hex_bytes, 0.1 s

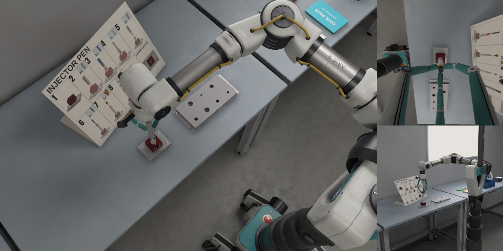R -122 1044 444, -1 100 1, -26 -1 97, 16, tips 0 -12 199, 14 8 199, -13 8 199. Base. Camera 1208, 0 92 40, 100 0 0

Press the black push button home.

8018057E0800800800E608007EF7FF8008008008077FC80C800800800
